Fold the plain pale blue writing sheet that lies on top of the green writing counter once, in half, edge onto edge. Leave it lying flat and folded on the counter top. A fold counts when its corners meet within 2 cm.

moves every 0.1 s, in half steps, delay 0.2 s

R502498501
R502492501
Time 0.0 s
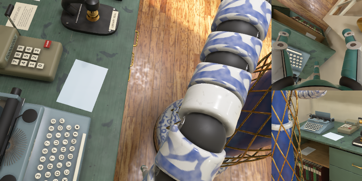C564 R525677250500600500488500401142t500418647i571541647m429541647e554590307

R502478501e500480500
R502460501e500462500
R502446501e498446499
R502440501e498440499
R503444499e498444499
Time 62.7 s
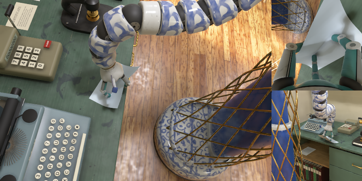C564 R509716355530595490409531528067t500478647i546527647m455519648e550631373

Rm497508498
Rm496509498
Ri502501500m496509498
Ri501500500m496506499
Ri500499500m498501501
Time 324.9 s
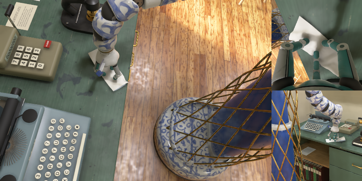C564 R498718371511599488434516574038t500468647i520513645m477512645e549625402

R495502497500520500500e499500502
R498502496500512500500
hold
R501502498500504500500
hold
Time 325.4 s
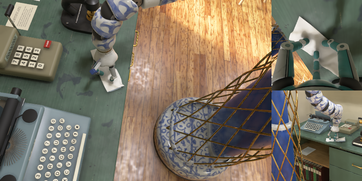C564 R497718371509599487446516583039t500468647i520514645m477512645e549625402

hold
hold
R503498499
R503494499
R503486499
R503476499
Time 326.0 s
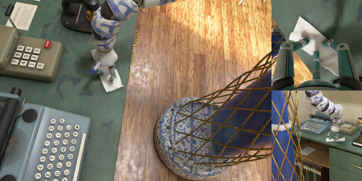C564 R497718370509599487447516584039t500468647i520514646m477513646e549625402

R502464501
R502464501
R501474498
hold
hold
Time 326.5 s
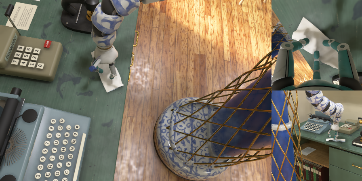C564 R497712371508599487448516584040t500468647i521515646m477513646e549623405

hold
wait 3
R501494498
R501488498
R501476498
R503466499
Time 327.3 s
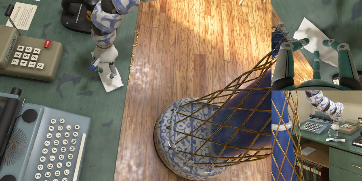C564 R497711371509599487448516584040t500468647i521515646m477513646e549622405

R503470499
hold
hold
hold
hold
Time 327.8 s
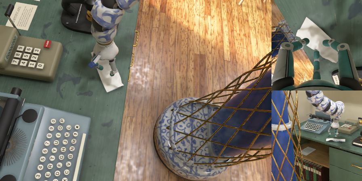C564 R497707371509599487448516584040t500468647i521515646m477513646e549620408

hold
R503494499503492502500t500491499i514505500m487508501
R505490503505482503500t500479499i525511500m477514501
R507486504507470504500t500469500i533516500m469518501
R509482508506460506500t500465500i534519500m466520500
R511480509508456507500t500470500i528516499m472516499
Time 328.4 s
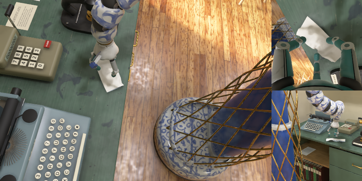C564 R497705371508599489441514580084t500448647i543525647m457525647e549620407

R512480511508454507500t500483500i517510499
R512480511508452507500
R513480510506452506500t500498500
R513482510504452505500t500499499
R515484511504452505500
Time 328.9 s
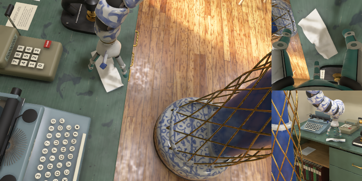C564 R499702374506600496419507558142t500419647i571541647m429541646e551618409

R515488511502452504500e509486517
R516490509502452504500e511486518
R516492509501450503500
R516494509501450503500
R516494509501450503500e514508515
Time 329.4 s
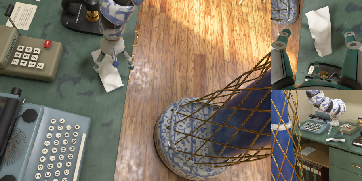C564 R502700376503600500404503528142t500418646i571541647m429541646e553615413

R517494507501452503500e515510513
R516494509500452500500
R516494509500452500500
R516494509499452502500
R518494508499452502500
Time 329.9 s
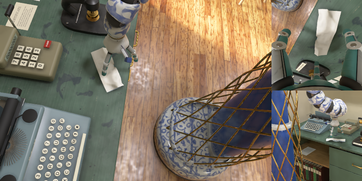C564 R504699378502600501400502498142t500418646i571541647m429541646e556616415

R518496508499452502500e520508518
R518496508500452500500e517510514
R518498508500452500500e517506514
R518498508500452500500e513498517
R518498508500450500500
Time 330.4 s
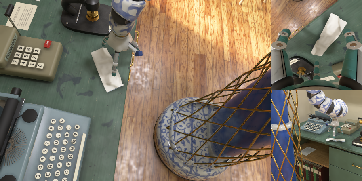C564 R508698380501600501407501462142t500418646i571541647m429541646e559617419

R521498507500450500500e516500516
R521496507500450500500e520508514
R519496506499452502500
R518498505499456502500
R516498504500460500500
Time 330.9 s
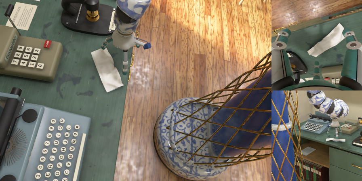C564 R511698382500600501423501436142t500418646i571541647m429541646e562617422

R514498503500466500500
R511498501500474500500
hold
hold
R503498499
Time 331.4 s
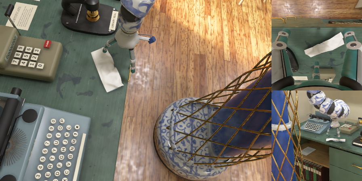C564 R514698383499600500442500419142t500418646i571541647m429541646e564616425

hold
hold
R503500486500508500500
R504500472500518500500
R504500456500528500500
R506500446500538500500
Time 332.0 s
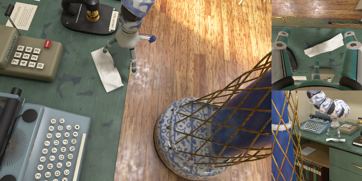C564 R514698383500600500441500419142t500418646i571541647m429541646e564617424

R505502438500542500500
R507502435500546500500
R508504433500546500500e492518449
R508504433500546500500
R510504434500546500500
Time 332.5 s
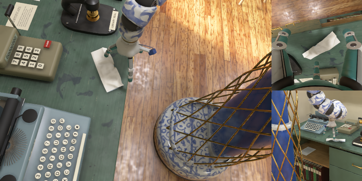C564 R515698372500600500422500437142t500418646i571541647m429541646e563621415

R507502435500546500500
R508502433500546500500
R508502433500546500500e493512448
R508502433502546501500e488500452
R508502433500546500500e488500452
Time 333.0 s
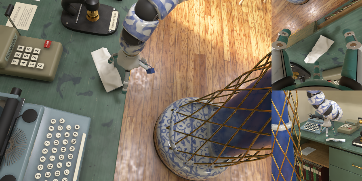C564 R516699360500600500406500465142t500418646i571541647m429541646e562624404

R508502438500544500500
R507502444500540500500
R505502455500532500500
R504500465500524500500
R503500479
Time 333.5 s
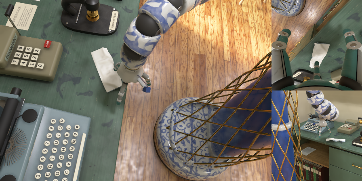C564 R517700348500600500400500494142t500418646i571541647m429541646e561626395

R502500488500508500500
hold
hold
hold
R506480497501500505500e500486512
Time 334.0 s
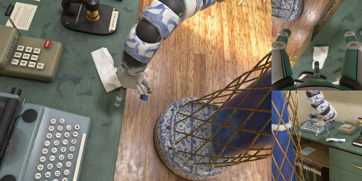C564 R517700344501600500400501503142t500418646i571541647m429541646e561626392

R509462492501500510500e497470521
R514442487501500514500e493450528
R514432483500500516500e489438528
R514436483501500514500e490440522
R514452487501500510500e491452516
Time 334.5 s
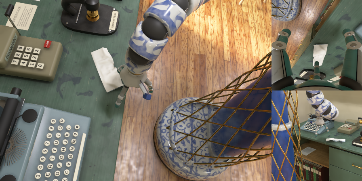C564 R519693343494600501400494503142t500418646i571541647m429541646e560620396

R509470492e493470508
R506484494e495484504
Re499494502
hold
hold
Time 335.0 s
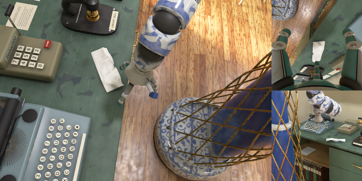C564 R520686341489599501401489503142t500418646i571541647m429541646e559614398

hold
hold
hold
hold
hold
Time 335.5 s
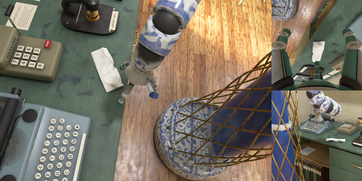C564 R520686341489599501401489503142t500418646i571541647m429541646e559614398

hold
hold
hold
hold
hold
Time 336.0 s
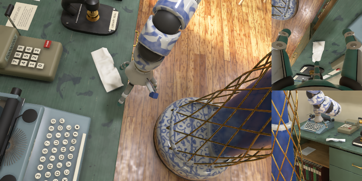C564 R520686341489599501401489503142t500418646i571541647m429541646e559614398

done
